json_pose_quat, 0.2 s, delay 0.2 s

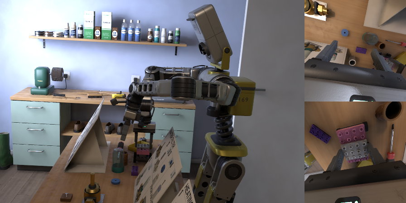R 381 -39 82, 1 1 -100, 100 -3 1, 63. L 479 176 213, 24 -1 -97, -4 -100 0, 90. Base. Camera 461 1596 706, -7 -97 -23, -100 6 6
{"right": {"position": [0.381, -0.039, 0.082], "rotation": [0.002, -0.719, -0.695, -0.005], "gripper": 0.063}, "left": {"position": [0.479, 0.176, 0.213], "rotation": [0.004, 0.992, -0.020, 0.121], "gripper": 0.090}, "base": [0.000, 0.000, 0.000]}

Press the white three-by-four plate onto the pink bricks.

{"right": {"position": [0.381, -0.041, 0.080], "rotation": [0.003, -0.719, -0.695, -0.001], "gripper": 0.084}, "left": {"position": [0.480, 0.176, 0.213], "rotation": [0.003, 0.992, -0.020, 0.121]}}
